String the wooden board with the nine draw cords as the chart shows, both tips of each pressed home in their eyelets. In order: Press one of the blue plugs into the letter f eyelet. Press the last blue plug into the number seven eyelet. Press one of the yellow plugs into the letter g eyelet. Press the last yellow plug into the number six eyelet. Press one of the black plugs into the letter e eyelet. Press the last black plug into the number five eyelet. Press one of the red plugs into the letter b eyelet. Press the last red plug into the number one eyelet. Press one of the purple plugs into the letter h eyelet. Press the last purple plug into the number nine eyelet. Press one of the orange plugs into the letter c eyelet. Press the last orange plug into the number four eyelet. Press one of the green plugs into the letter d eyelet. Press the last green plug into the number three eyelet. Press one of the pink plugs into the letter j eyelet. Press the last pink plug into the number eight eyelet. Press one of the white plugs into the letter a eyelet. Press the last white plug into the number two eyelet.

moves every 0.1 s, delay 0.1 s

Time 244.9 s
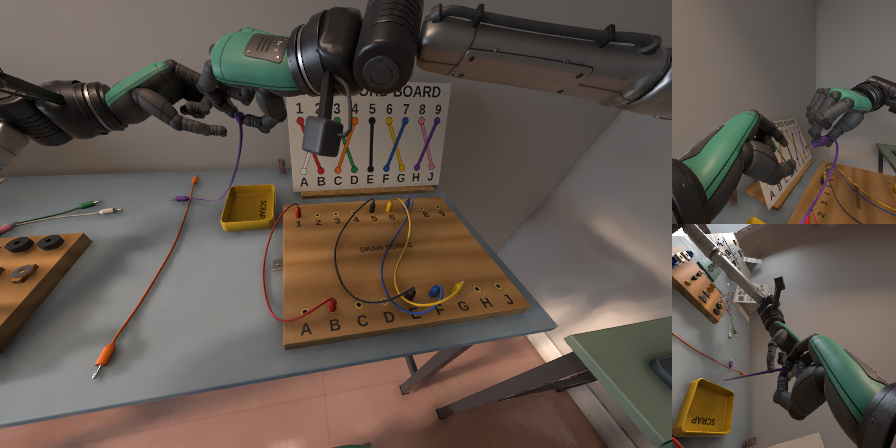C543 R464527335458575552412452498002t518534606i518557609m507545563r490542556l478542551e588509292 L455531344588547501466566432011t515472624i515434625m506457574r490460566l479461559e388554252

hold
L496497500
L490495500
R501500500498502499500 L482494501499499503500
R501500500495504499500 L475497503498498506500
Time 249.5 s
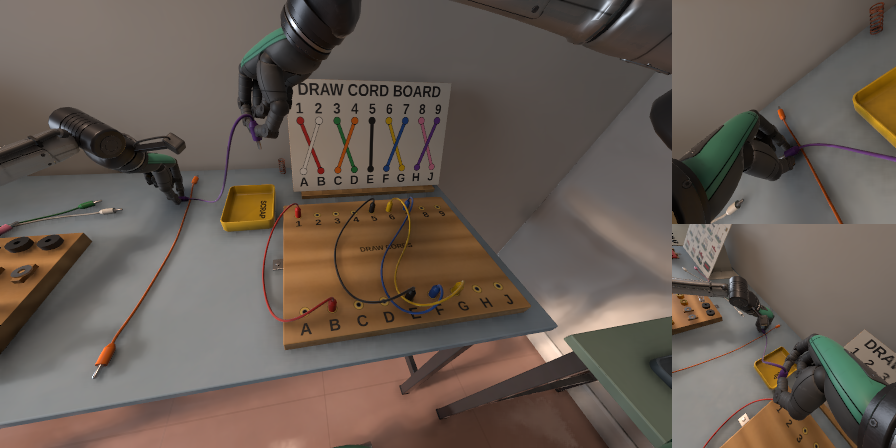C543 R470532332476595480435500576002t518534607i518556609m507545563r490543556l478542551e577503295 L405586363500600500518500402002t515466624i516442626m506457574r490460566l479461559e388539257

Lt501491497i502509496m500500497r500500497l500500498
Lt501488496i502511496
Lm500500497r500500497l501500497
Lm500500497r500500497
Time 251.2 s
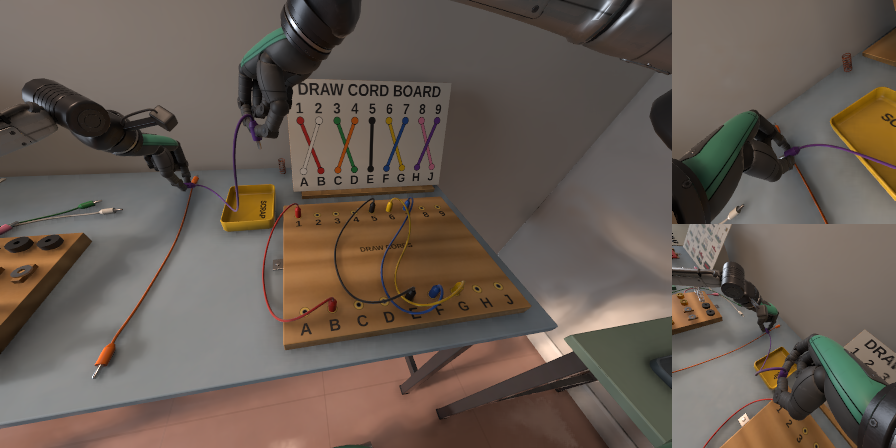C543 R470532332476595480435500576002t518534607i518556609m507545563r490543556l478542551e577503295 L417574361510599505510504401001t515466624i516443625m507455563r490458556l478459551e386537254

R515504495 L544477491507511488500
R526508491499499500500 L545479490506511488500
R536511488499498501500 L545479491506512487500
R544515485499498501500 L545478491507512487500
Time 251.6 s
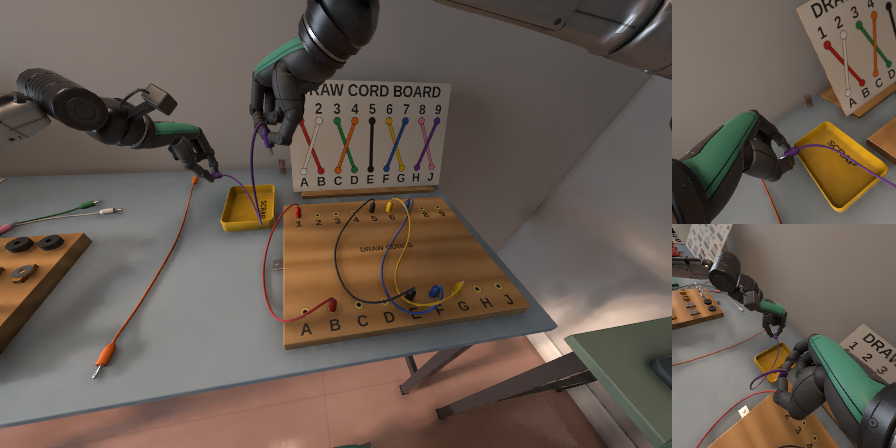C543 R476534330476595479434500575002t518534607i518556609m507545563r490543556l478542551e583505293 L437564358528595512495514401001t515466624i516443625m507455563r490458556l478459551e385537253

R548516484499498501500 L544478491507511488500
R550515483498497501500 L544478491507511488500e504504505
R550516483498497500500t499507496i503488492 L545480491506511488500e505504506
R550516483498497500500 L544479492506511487500t502489497i501510497r500499499e507506508
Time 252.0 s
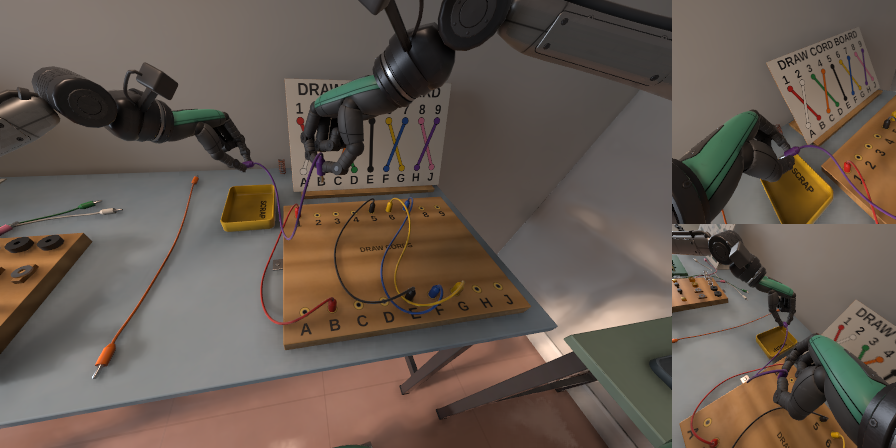C543 R496541324475594477432499573002t518534607i518556609m507545563r490543556l478542551e602512283 L457554354547587515482526405001t515466624i516443625m507455563r490458556l478459551e386539254

R550516483 L544479492507511487500
R550517483498498500500 L544479491507511488500
R550516483498497501500 L544480491507511488500
R550516483498497501500 L544480492507511488500
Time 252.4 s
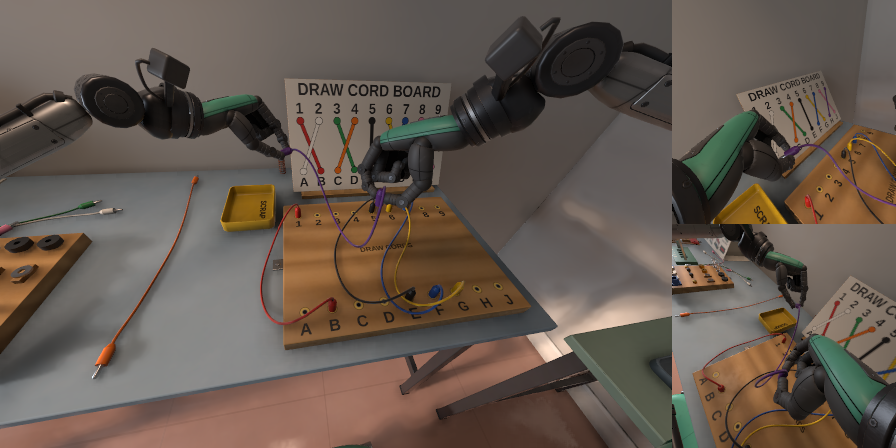C543 R518548317475593475430500571002t517534607i518556609m507545563r490543556l478542551e617522267 L477545351564575514473539412001t516465624i516443626m507455563r490457556l478459551e390543258

R550517484499497500500 L544480492506511488500
R550516484499497500500 L545479492506511487500e522513517
R550516483498497500500 L544480493507511487500e525514517
R549517484498497500500e503525460 L540482493506510489500
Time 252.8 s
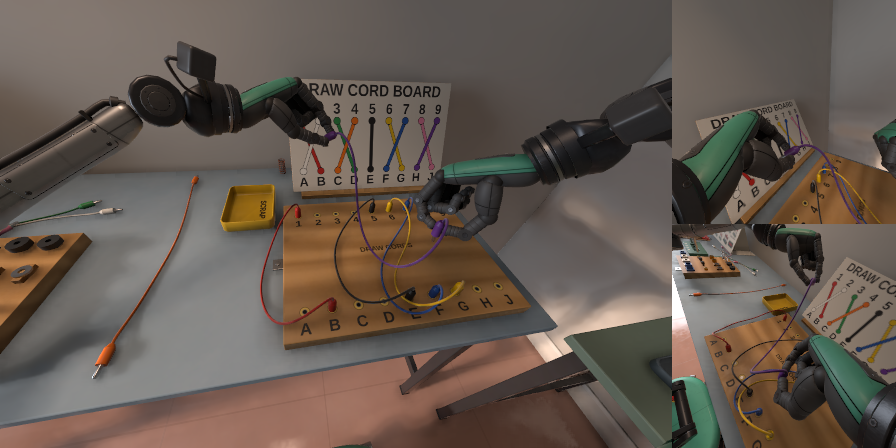C543 R539555309474593473427499569002t517534607i518556609m507545563r490543556l478542551e625533246 L497535347579561508467553422001t516465624i516443626m507455563r490457556l478459551e398548265

R546518486498498501500e500523465 L535484494505508490500
R538520490499498500500e499515472 L526488495504506493500
R529523495499498499500 L517493497503504495500
R519524502 L508496499
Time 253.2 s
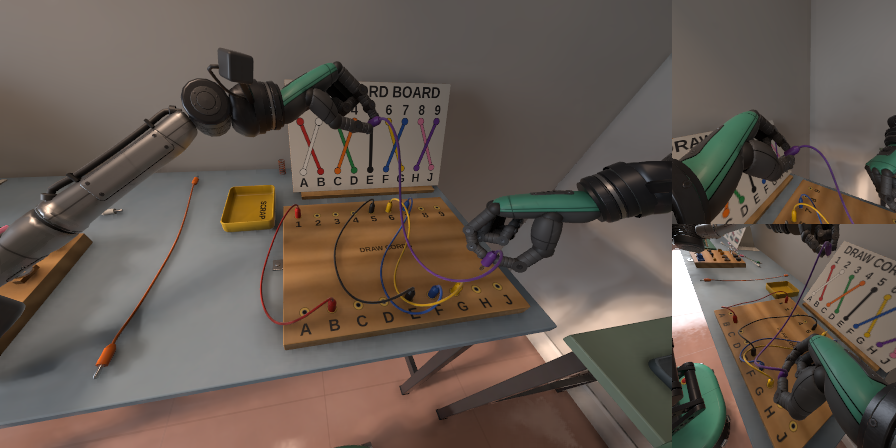C543 R558564304474592471425500567002t517534607i518556609m507545563r490543556l478542551e626542231 L513528345587549502466564431001t516465624i516443626m507455563r490457556l478459551e409553271

R512524505
R507520505
R504514504
R502507503500500500500
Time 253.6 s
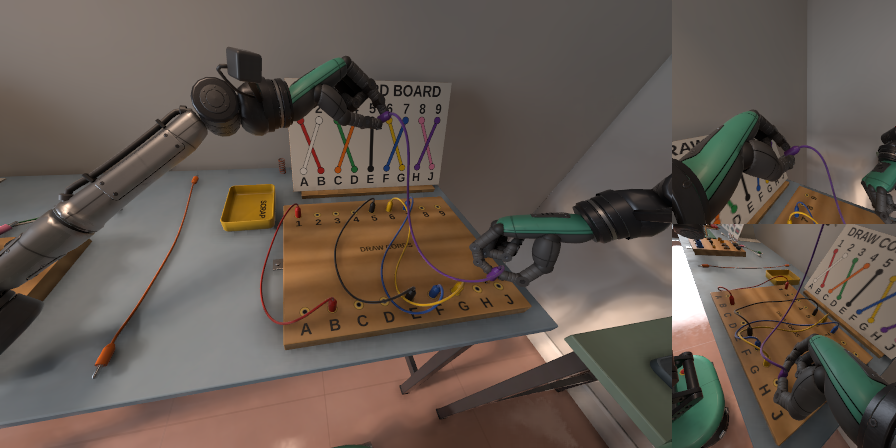C543 R565573305474592470425500566002t517534607i518556609m507545563r490543556l478542551e626543228 L515527344588547501466565432001t516465624i516443626m507455563r490457556l478459551e411554272

hold
hold
hold
hold
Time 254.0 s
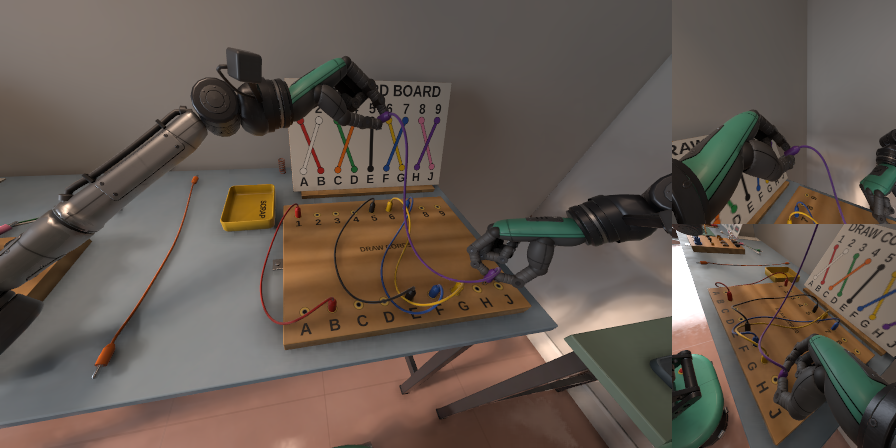C543 R565575306474592470425500566002t517534607i518556609m507545563r490543556l478542551e626543228 L515527344588547501466565432001t516465624i516443626m507455563r490457556l478459551e411554272

hold
hold
hold
hold
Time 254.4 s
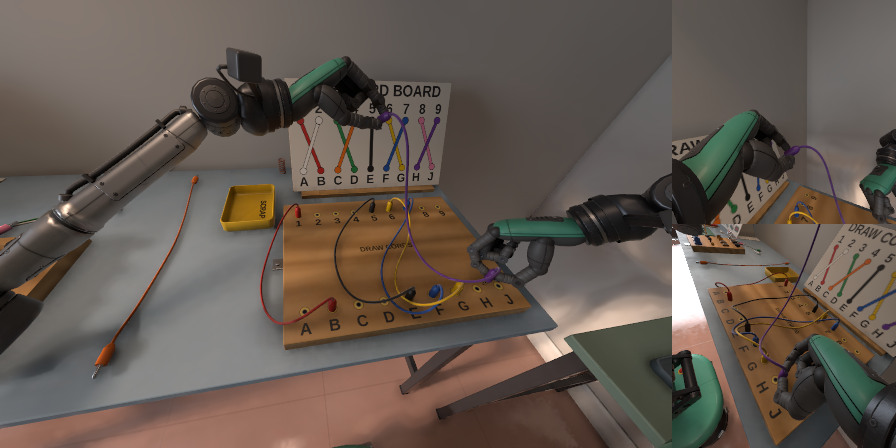C543 R565575306474592470425500566002t517534607i518556609m507545563r490543556l478542551e626543228 L515527344588547501466565432001t516465624i516443626m507455563r490457556l478459551e411554272

hold
R498500499t499508496i503487491
R497500498501500501500i503486490
R496500497502500501500
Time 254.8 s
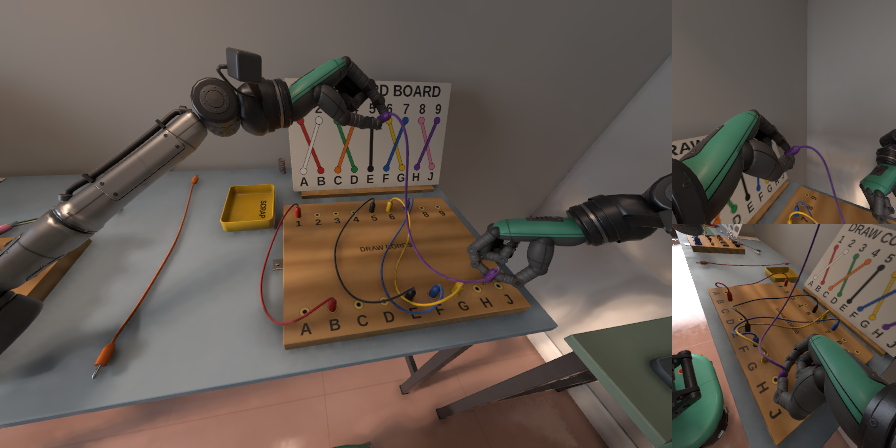C543 R565575306474592470425500566002t517534607i518556609m507545563r490543556l478542551e626543228 L515527344588547501466565432001t516465624i516443626m507455563r490457556l478459551e411554272

R496500497i503487491
R497502498501500500500
R499503499
R500503500
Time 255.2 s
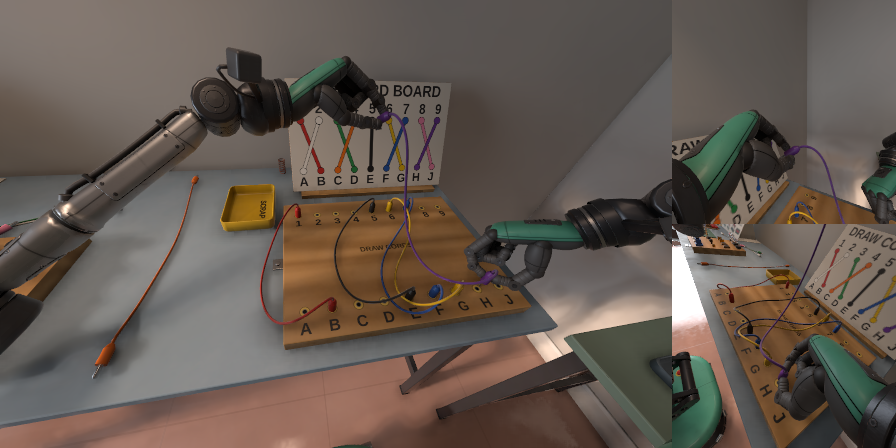C543 R563576305474592472425498566002t516534607i518556609m507545563r490543556l478542551e625544227 L515527344588547501466565432001t516465624i516443626m507455563r490457556l478459551e411554272

R500504500
R500504500e499505500 Lt500490497i502511496
R500504500e499507499
R500503500
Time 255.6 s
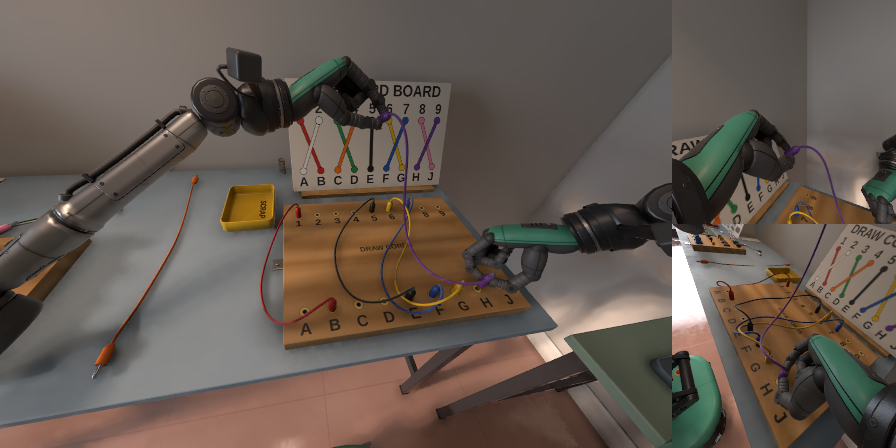C543 R563578305473592472425498566002t516534607i518556609m507545563r490543556l478542551e625545227 L515527344588547501466565432001t516465624i516443626m507455563r490457556l478459551e411554272

R500503499
hold
hold
hold
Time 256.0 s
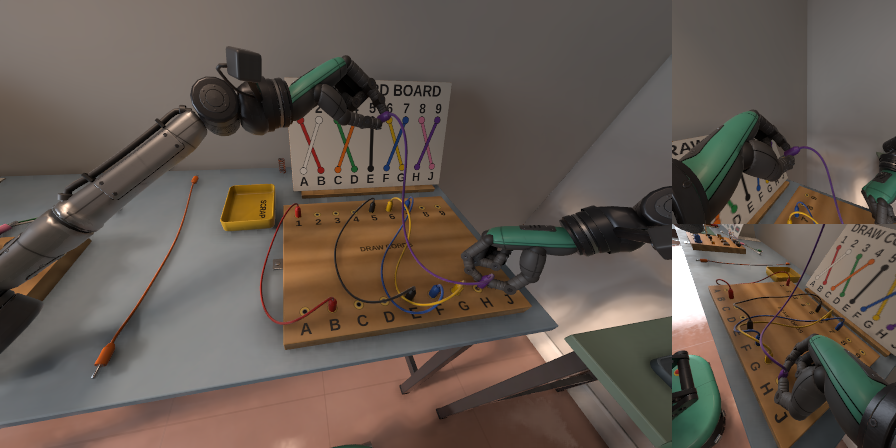C544 R563578305473592472425498566002t516534607i518556609m507545563r490543556l478542551e625546226 L515527344588547502466565432001t515465624i516443626m507455563r490457556l478459551e411554272

R500502500t502514492i504482486l500500501
R500504500t503518490i505479483
R500506500
R500508499l501500500
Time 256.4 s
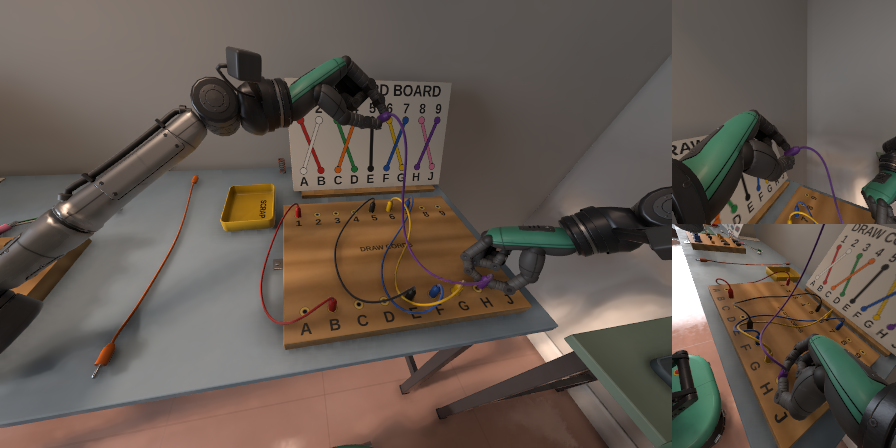C543 R563579305473592472425498566002t517534606i519556609m507545563r490543556l478542551e625546227 L515527344588547502466565432001t515465624i516443626m507455563r490457556l478459551e411554272

R500509499t502518489
R500510499
R500509499
R500507499
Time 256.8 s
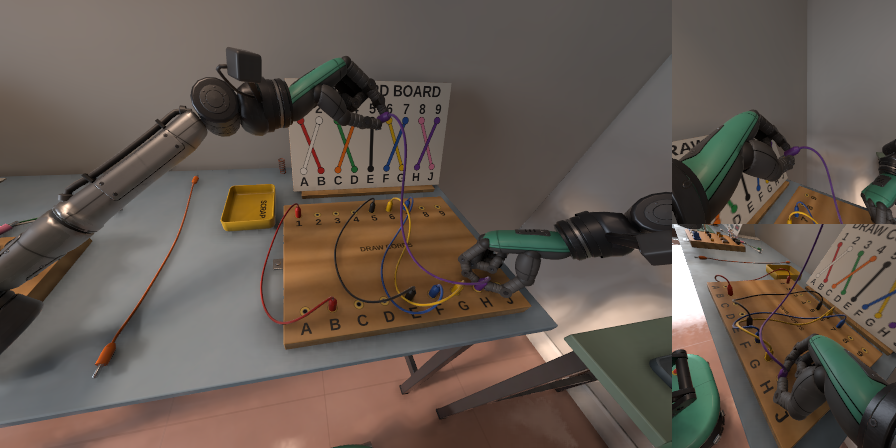C543 R564581305473592473425498566002t517534607i519556608m507545563r490543556l478542551e625546227 L515527344588547502466565432001t515465624i516443626m507455563r490457556l478459551e411554272

L500499500
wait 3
R500505499t500510495i502489493
R500504499t499500500i500499500
R500503499t500499500i500501500
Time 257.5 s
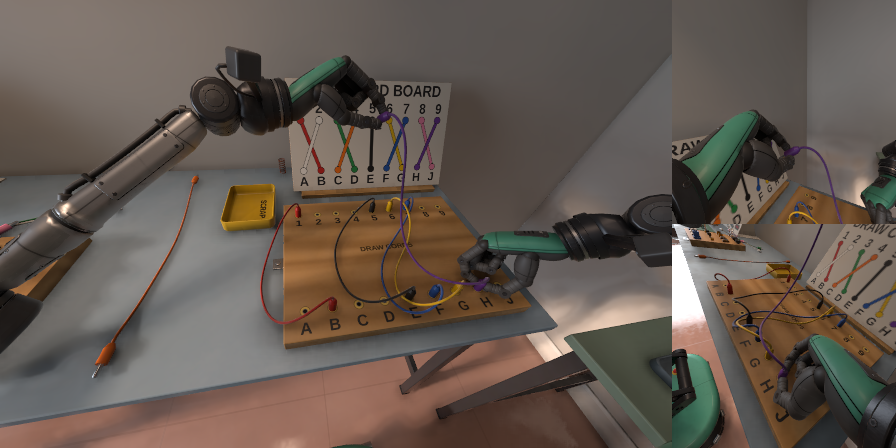C543 R564582305473592472425498566002t517534606i519556608m507545563r490543556l478542551e625546227 L515527344588547502466565432001t515465624i516443626m507455563r490457556l478459551e411554272

R500502499t500498500i500501500
R499500499t500497501i500502500
R499498499t500497500i500503500
R501497501t500492501i499510500m500499504r500498503l500498502
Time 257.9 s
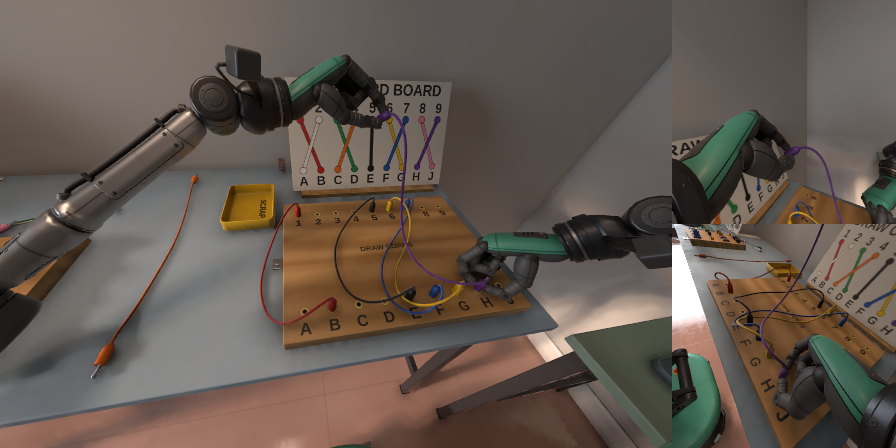C544 R563582305473592472425498566006t517531607i519559608m507545563r490543556l478542551e625546226 L515527344588547501466565432001t515465624i516443626m507455563r490457556l478459551e411554272

R503495503t500495501i499508500m500498507r500499503l500499503
R505492506t500499500m500498507r500498507l501498505
R506487508m499500506l500499504 Lt502489496
R508480509t500501499m499500505r500500503l500500503
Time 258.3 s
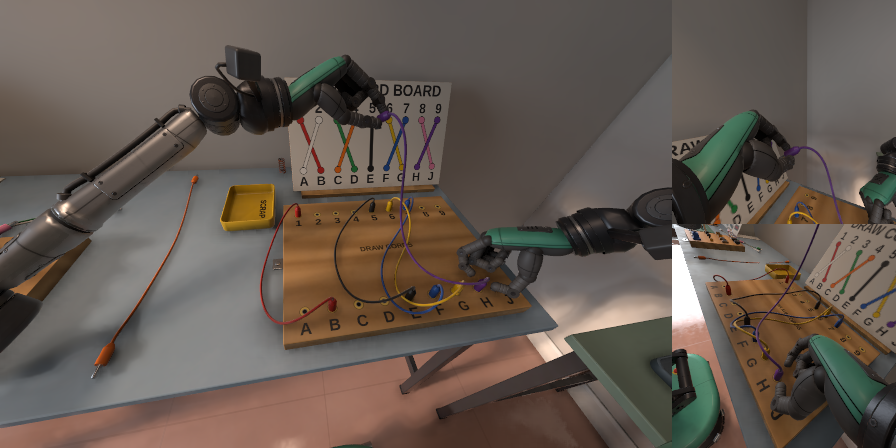C544 R565580306473592472425498566014t517526607i518567608m507543570r490541562l478540556e625546227 L515527344588547502466565432001t515465624i516443626m507455563r490457556l478459551e411554272

R509474508r500500502l500500502
R509470502501498499500r500500502
R507467496502497497500
R504468491503497497500l501500501e500496502
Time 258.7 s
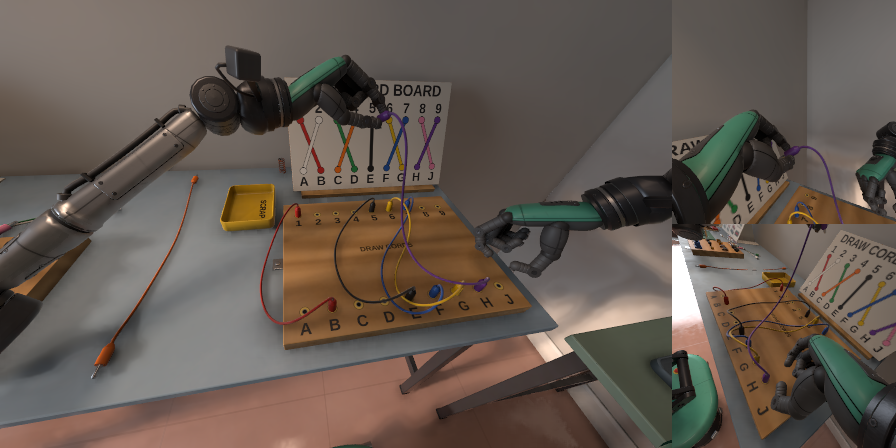C544 R569568308475593473424498565013t517527606i518567608m506543574r490541565l478540558e625545231 L515527344588547501466565432001t516465624i516443626m507455563r490457556l478459551e411554272

R502472488502496497500
R501479489502497497500
R500486492501498498500l500499501
R500493496
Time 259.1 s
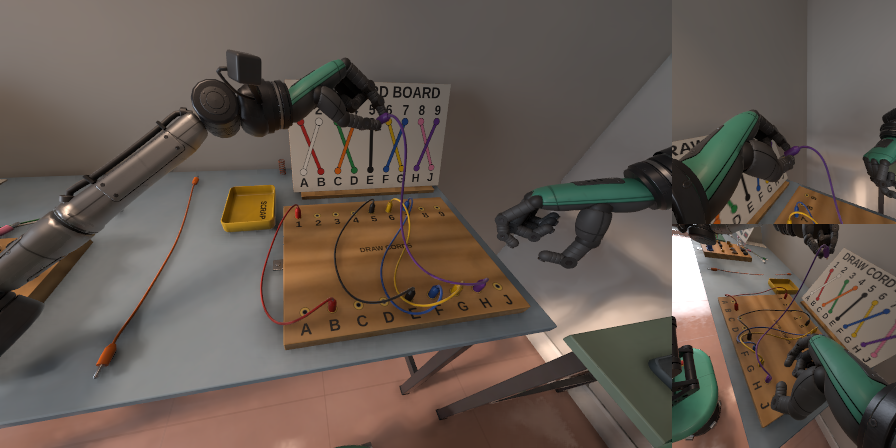C543 R570558305481595476421499561013t517527606i518567608m506543574r490541566l479540559e626545231 L515527344588547501466565432001t516465624i516443626m507455563r490457556l478459551e411555272

hold
hold
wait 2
R499500501501499500500
R498499501501499501500
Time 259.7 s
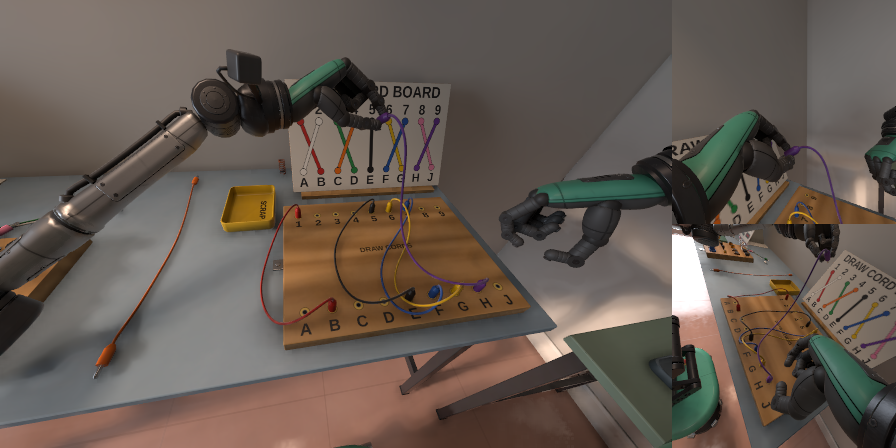C543 R570557304481595475420500561013t517527606i518567608m506543574r490541566l478539560e626545231 L515527344588547501466565432001t516465624i516443626m507455563r490457556l478459551e411554272

R496499502501499502500
R495498503502498502500e499505505
R493498504503497502500e499506506
R492497504503497503500e499505506
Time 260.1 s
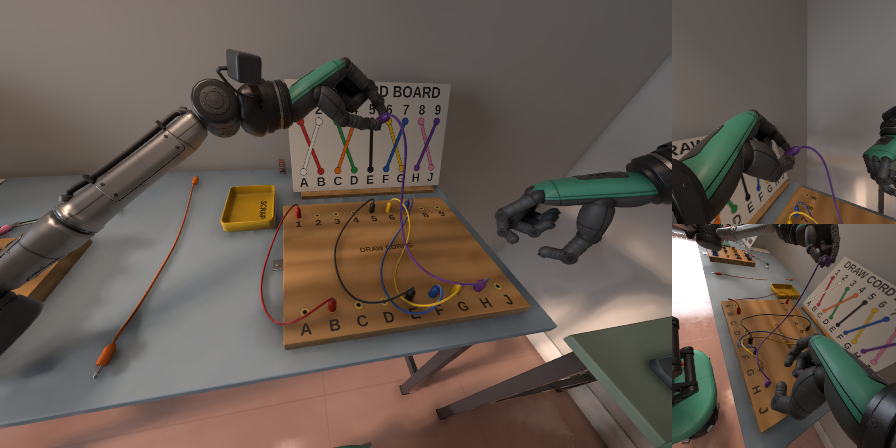C543 R568556305479595477419496558013t517527606i518567608m506543574r490541566l478539560e625545232 L515527344588547502466565432001t516465624i516443626m507455563r490457556l478459551e411554272

R491497504503497503500e499505506
R490496506504496504500e498506510
R488495507505495504500e498506511
R487495506505495504500e498506510
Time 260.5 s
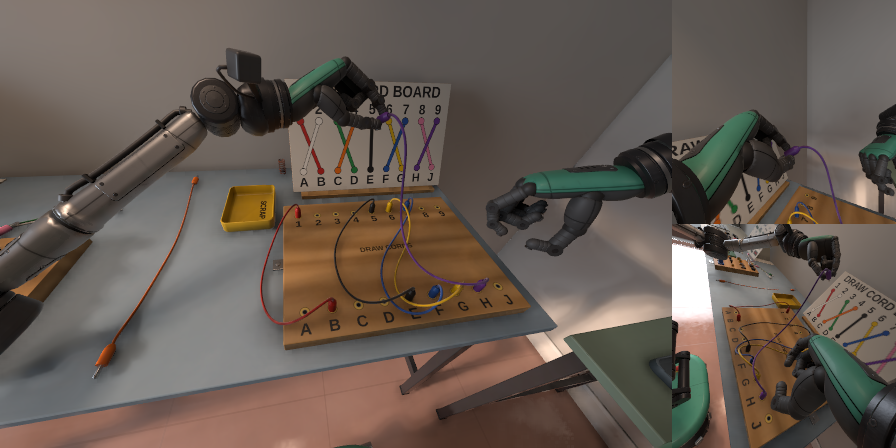C543 R564555308476595481416489553013t517527606i518567608m506543574r490541566l478539560e625548236 L515527344588547502466565432001t516465624i516443626m507455563r490457556l478459551e411554272

R485494506505495504500e498506511
R484492507506495504500e498505512
R484492507506494504500e497505514
R483491507507494504500e497504513
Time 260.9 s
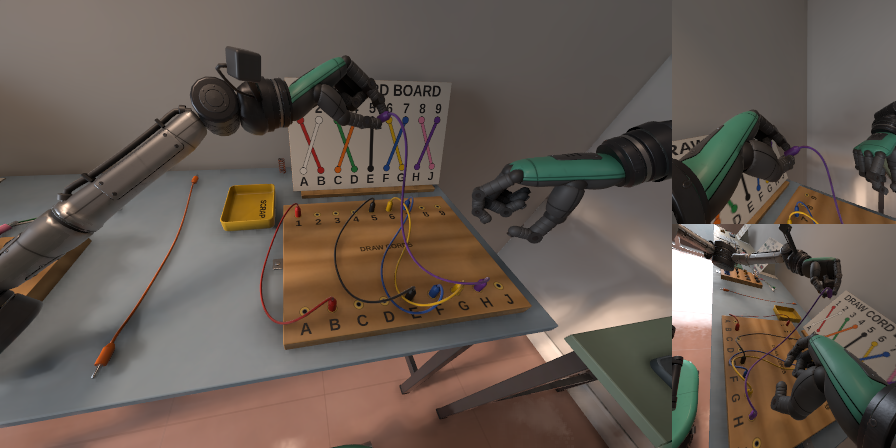C544 R557552311472595487413480545013t517527606i518567608m506543574r490541566l478539560e624549241 L515527344588547502466565432001t516465624i516443626m507455563r490457556l478459551e411554272

R482490507507494504500e497502514
R482489507507493504500e497501515
R482488507508493504500e496501516
R481487506508494503500e496500516
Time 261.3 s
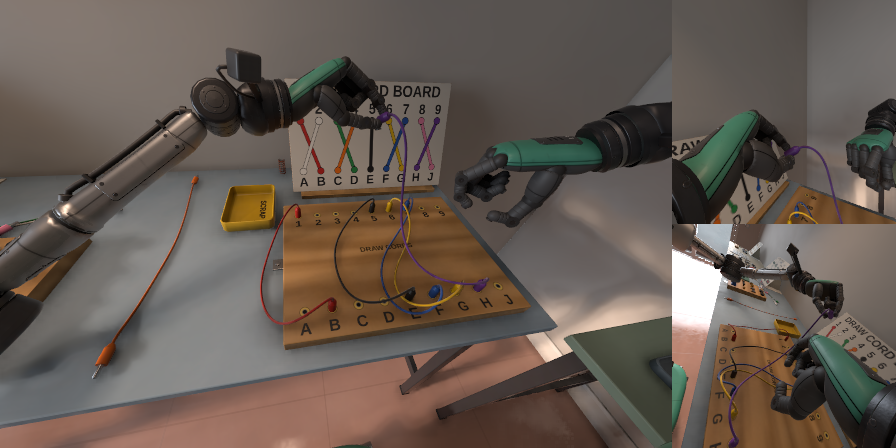C543 R549547314467594493410471533013t517527606i518567608m506543574r490541566l478539560e623550248 L515527344588547502466565432001t516465624i516443626m507455563r490457556l478459551e411554272

R481487506508494503500e496498516
R482487506508494502500e496496516
R482486505509494502500e496495515
R483485504509494502500e496494514
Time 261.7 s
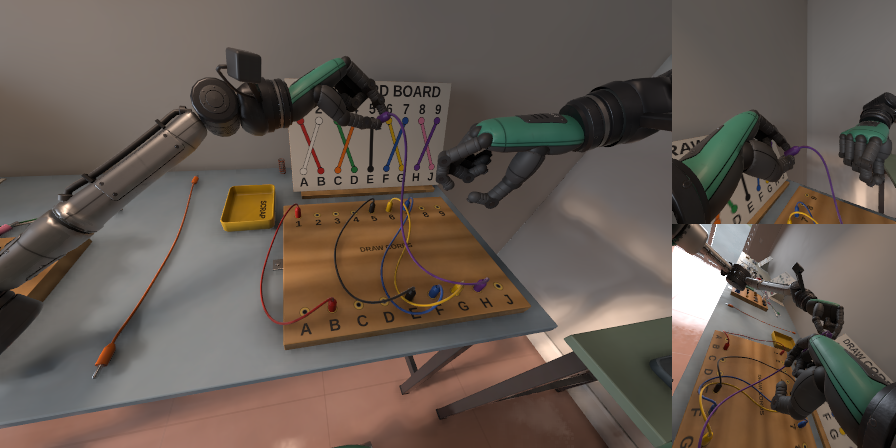C543 R541542317465594501408465521013t517527606i518567608m506543574r490541566l478539560e621548254 L515527344588547502466565432001t516465624i516443626m507455563r490457556l478459551e411554272

R484486504509494501500e497492513
R485486505509495501500e497491512
R486486505509495501500e497490511
R487485504509496500500e498489509
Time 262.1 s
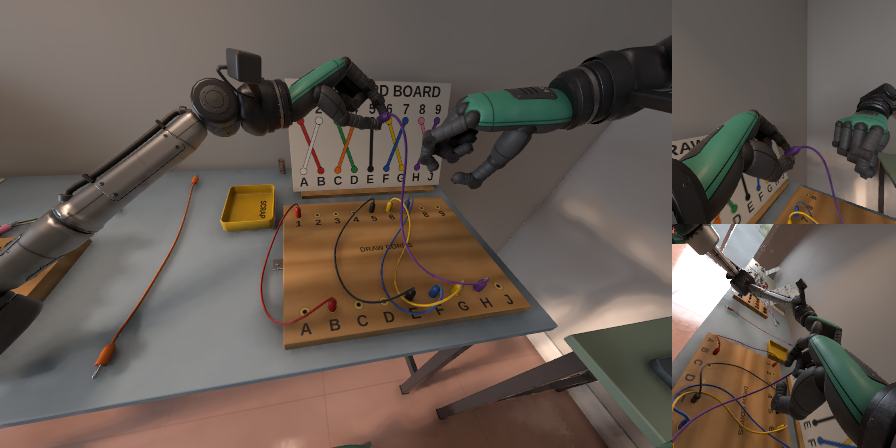C543 R534536319463592511408462508013t517527606i518567608m506543574r490541566l478539560e620545260 L515527344588547501466565432001t516465624i516443626m507455563r490457556l478459551e411554272

R489486504508497500500e498488508
R490486504508497500500e499487506
R492487504509497500500e499486505
R493487504508498500500e500487503
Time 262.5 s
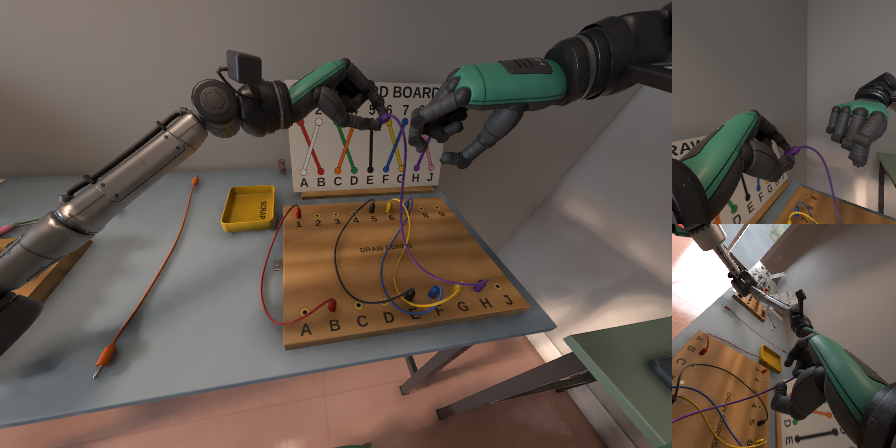C543 R529530322463591520407463498013t517527606i518567608m506543574r490541566l478539560e619540264 L515527344588547501466565432001t516465624i516443626m507455563r490457556l478459551e411554272

R494487504508499500500e500488502
R496487504508499500500e501485499
R497489503507499500500e500487500
R499488504507499500500e500489500
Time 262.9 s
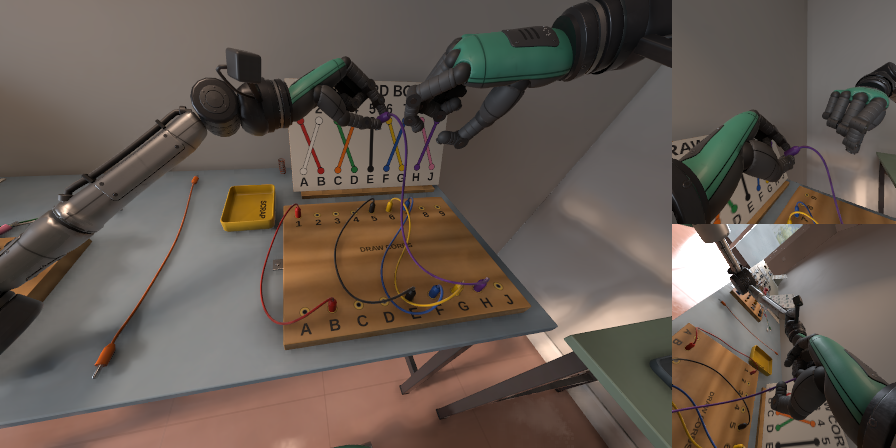C543 R527525324463588530407464492013t517527606i518567608m506543574r490541566l478539560e619534265 L515527344588547502466565432001t516465624i516443626m507455563r490457556l478459551e411554272

R499490504507500500500e501490498
R500490504506500500500e501491498
R500490503506500500500e501491498
R501490503506501500500e501492498
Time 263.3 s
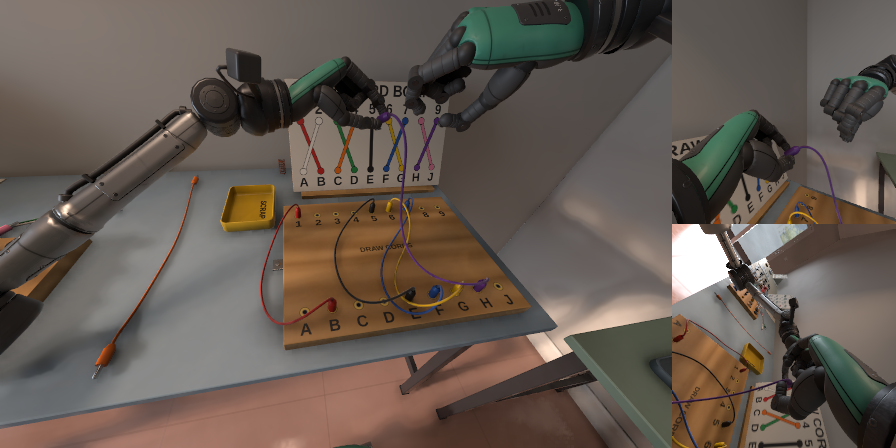C543 R527520326463585538407465488013t517527606i518567608m506543574r490541566l478539560e619530265 L515527344588547501466565432001t516465624i516443626m507455563r490457556l478459551e411554272

R502491503505501500500e502492497
R502493503504500500500e501494498
R502492503504500500500e502495498
R502493502504501500500e501497498
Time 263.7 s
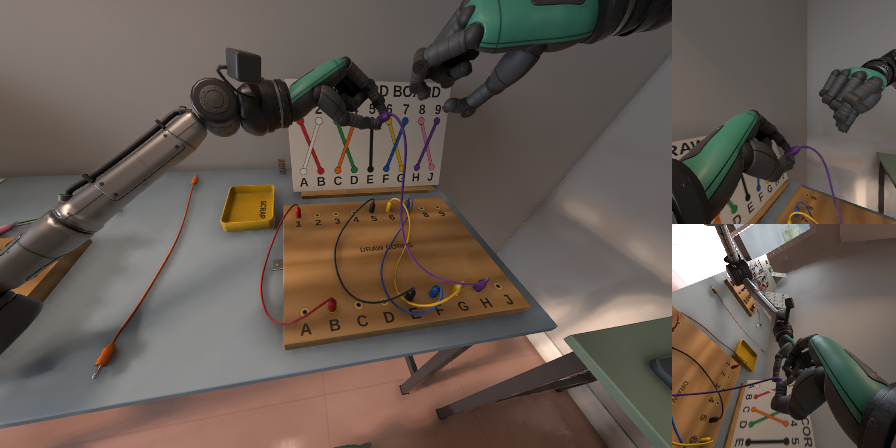C543 R527517328464582544407466486013t517527606i518567608m506543574r490541566l478539560e619526264 L515527344588547502466565432001t516465624i516443626m507455563r490457556l478459551e411554272

R502494502504501500500e501498498
R501496502e501498498
R501496501502500500500e501497498
R501497500502500500500e501498498
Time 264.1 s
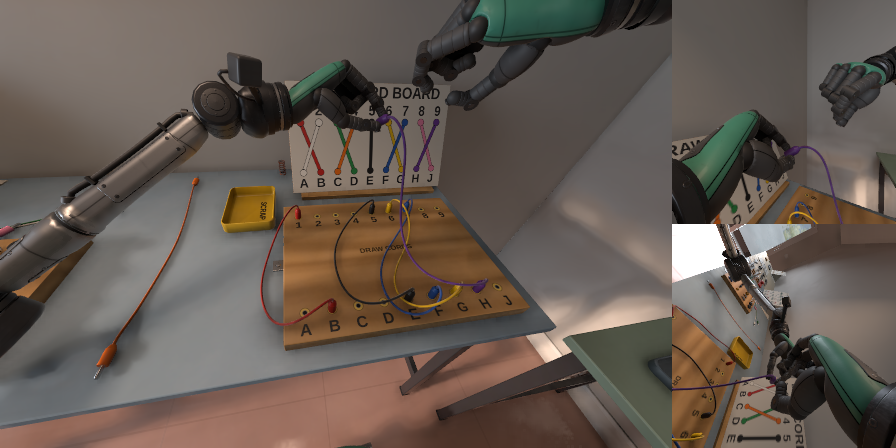C543 R528515329464580548407467485013t517527606i518567608m506543574r490541566l478539560e620526263 L515528345588547502466565432001t516465624i516443626m507455563r490457556l478459551e411555272

R501498500e501499498 Le500500501
hold
hold
R500499500
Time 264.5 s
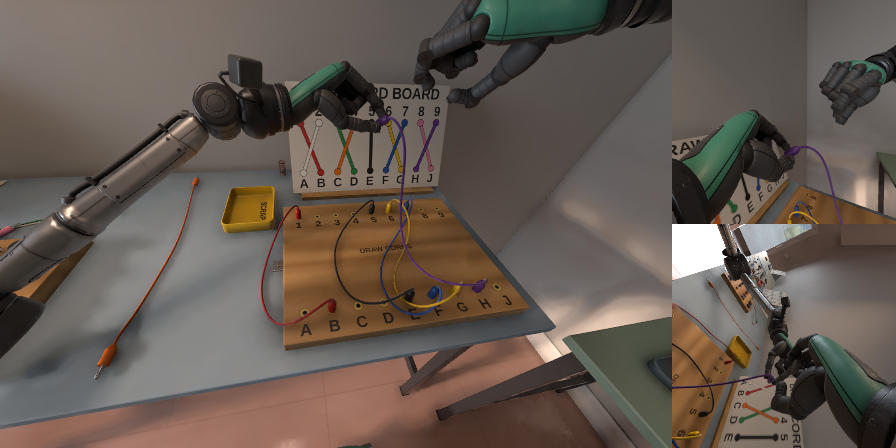C543 R528514329464579549407467485013t517527606i518567608m506543574r490541566l478539560e620525262 L515528345588547501466565432001t516465624i516443626m507455563r490457556l478459551e411555272

hold
hold
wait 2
R498502502
R496504505 Lt501490497
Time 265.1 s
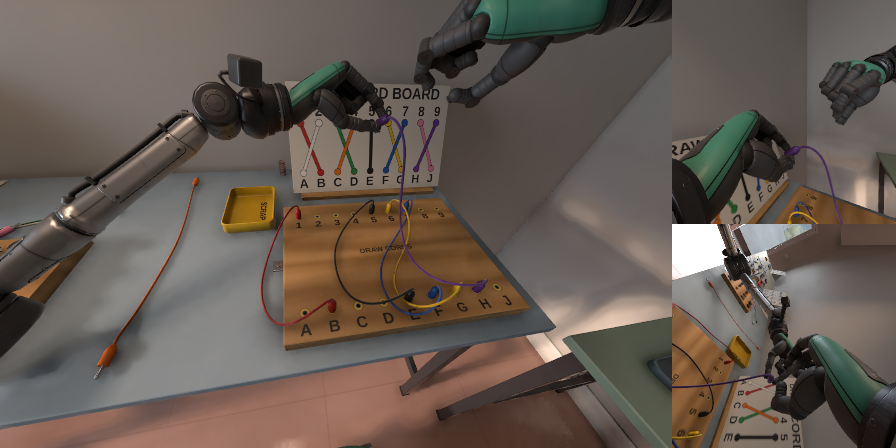C543 R528514329464579549407467485013t517527606i518567608m506543574r490541566l478539560e620525263 L515528345588547502466565432001t516465624i516443626m507455563r490457556l478459551e411555272

R493508510501501500500
R490512515
R488514517
R488513517
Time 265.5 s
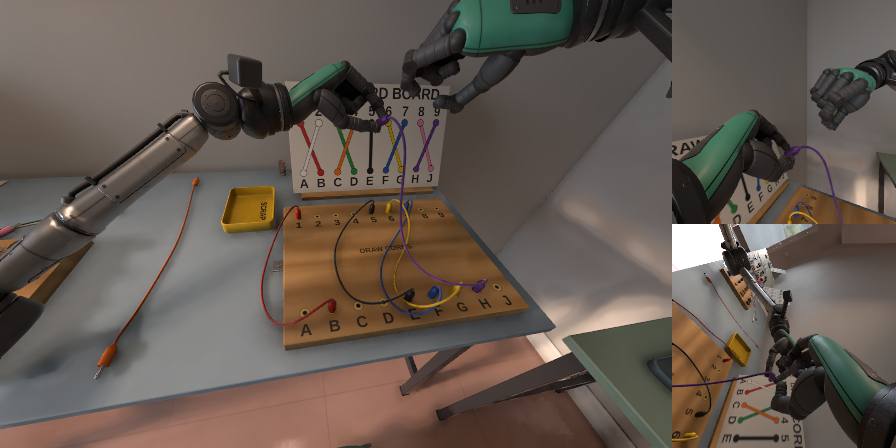C543 R525518334464579550407467485013t517527606i518567608m506543574r490541566l478539560e618525266 L515528345588547502466565432001t516465624i516443625m507455563r490457556l478459551e411555272

R491511513
R494507509
R496503504
hold
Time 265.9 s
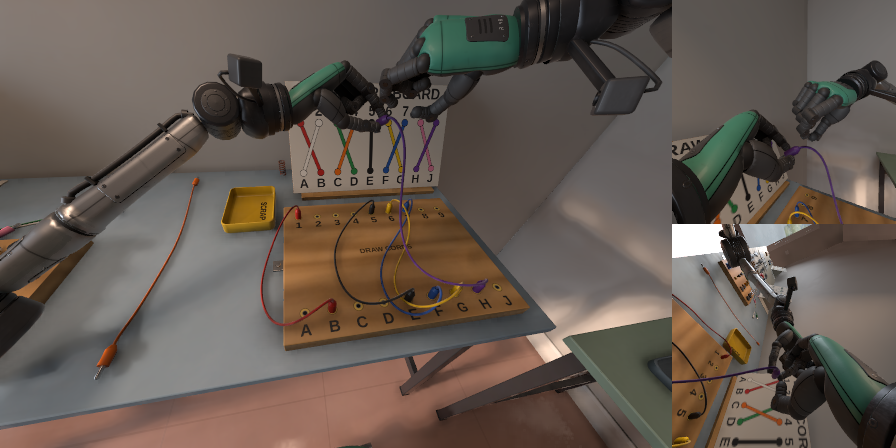C543 R521523340464579550407467485013t517527606i518567608m506543574r490541566l478539560e616526270 L515528345588547502466565432001t515465624i516443625m507455563r490457556l478459551e411555272

hold
hold
hold
R498502501500501501500
R494504503501502501500
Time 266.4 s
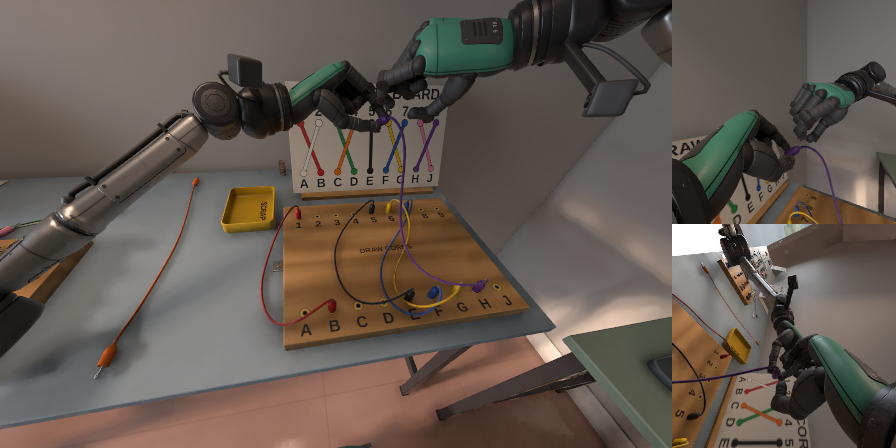C543 R521523340464579550407467485013t517527606i518567608m506543574r490541566l478539560e616526270 L515528345588547502466565432001t515465624i516443625m507455563r490457556l478459551e411555272

R491506505501503502500
R490508506501504504500
R492508506499506506500
R495506504498507508500
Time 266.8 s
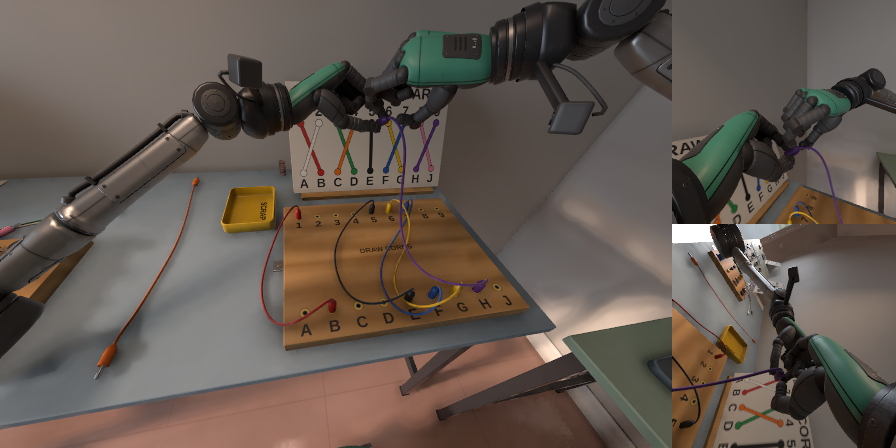C543 R517526343464577553408463490013t517527606i518567608m506543574r490541566l478539560e615527271 L515528345588547501466565432001t515465624i516443625m507455563r490457556l478459551e411555272

R497504503498506508500
R498503502498504506500
R499502501499502503500
hold
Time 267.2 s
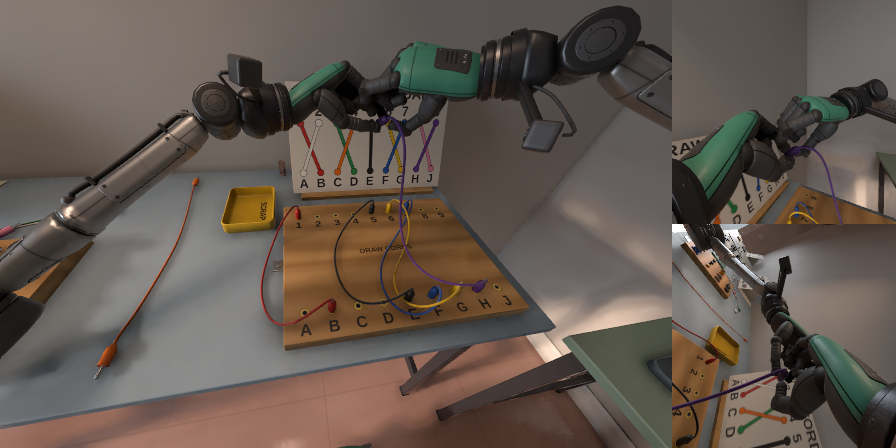C543 R515528344460575553411454499013t517527606i518567608m506543574r490541566l478539560e616528269 L515528345588547502466565432001t515465624i516443625m507455563r490457556l478459551e411555272

hold
Rt500503500i500497500
Rt500505500i500495500
Ri500495500
Ri500494500
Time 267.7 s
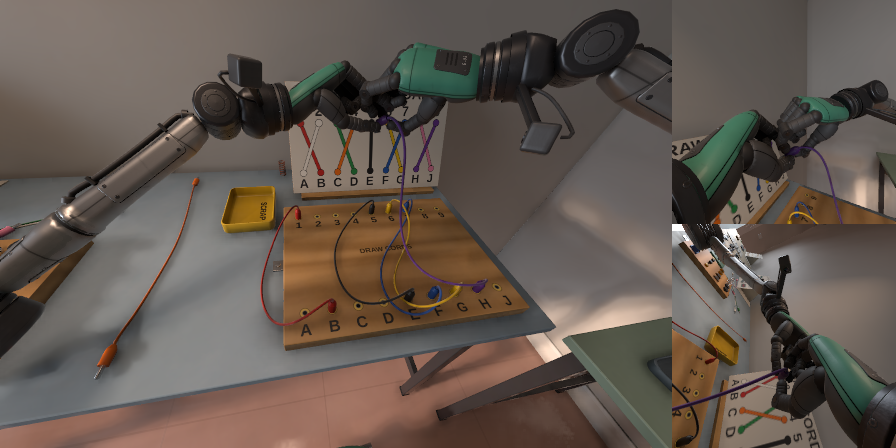C543 R515528344460575553411453499008t517530607i518564608m506543574r490541566l478539560e617528269 L515528345588547502466565432001t515465624i516443625m507455563r490457556l478459551e411555272

Ri501494500
Rt501502500i501494500
Rt501503500i501494500
Rt500500499i500499499
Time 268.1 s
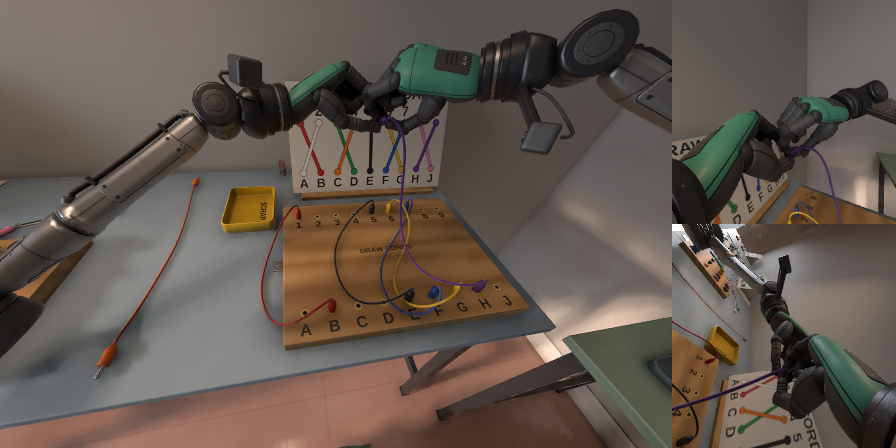C543 R516528344460575553411453499003t518532607i519558609m506543574r490541566l478539560e617528269 L515528345588547501466565432001t515466624i516443625m507455563r490457556l478459551e411555272

Rt500502498i501496497m500500499l500501499
Rt500506496i501493495m500500497r500500497l501500497
Rt501509496i502491495l501501497
Rt501507497m501500497r500500497
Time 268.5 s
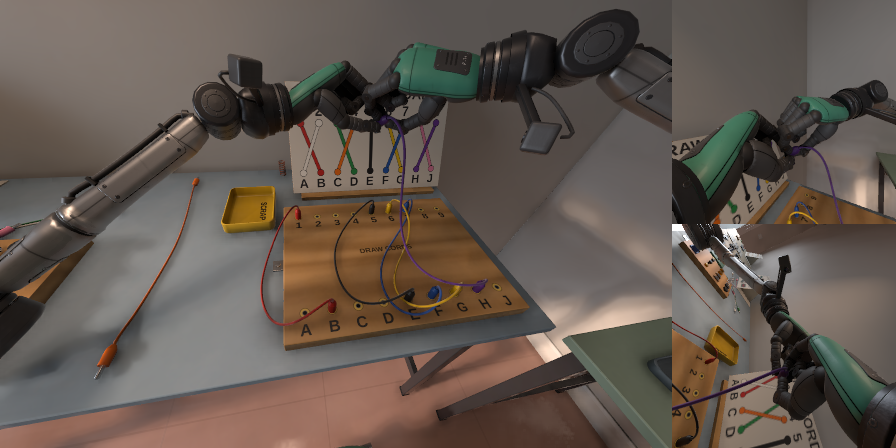C543 R515528344460575553411454499001t518534606i519557608m506543572r490541564l479539558e617528269 L515528344588547501466565432001t516466624i516443625m507455563r490457556l478459551e411555272

Rt501508497i502490495m501500497r500500497l501501498
Ri501489494m500500497l500500498
R499500499t501508496m500500497r500500497l500500498
hold
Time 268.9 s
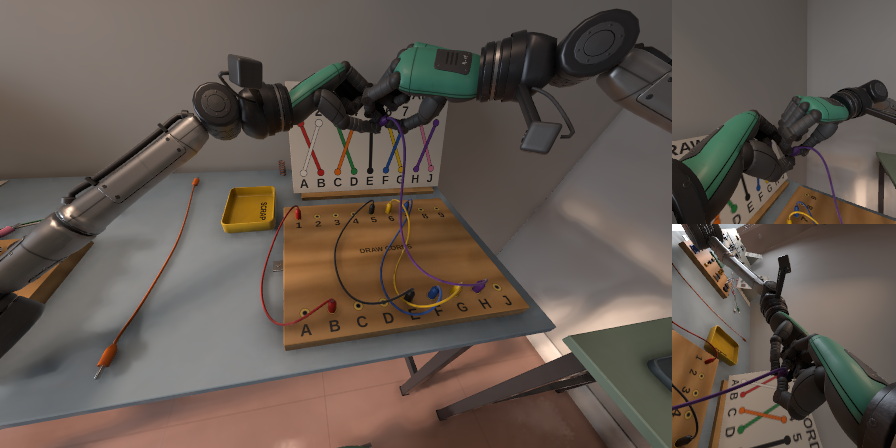C543 R516528344460575553412453499001t518534606i521556609m506543568r490541561l479540555e617528269 L515528344588547501466565432002t516466624i516444625m507455563r490457556l478459551e411555272

Rt501509496m500500497r500501497l500501498
R500500499 Lt501491498i501507498
Lt500497499i500502499
Rm500501498r500501498l500501498 Lt500500499i500499500
